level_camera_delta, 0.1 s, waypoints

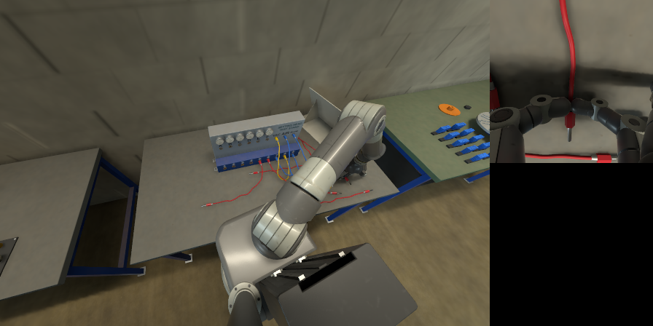R 613 887 488, 5 100 2, 96 -5 29, 0, tips 0 -13 156, 30 113 166, 0 9 159, -30 113 166. Base. Head -24 56. Camera 1698, 0 83 55, 100 0 0

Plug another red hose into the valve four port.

R499486499t500514492i500492505m500477484r500492505 B501500500 E502500
